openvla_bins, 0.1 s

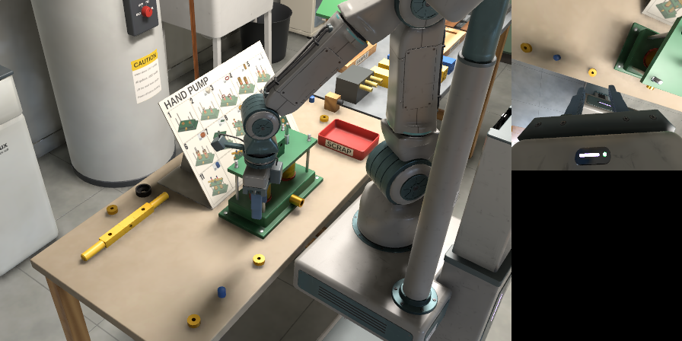R 8 74 1211, 0 79 62, 21 -60 77, 44. Base. Camera 965, 0 -79 -61

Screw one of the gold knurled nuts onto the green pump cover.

128 142 136 126 118 120 102 128 128 128
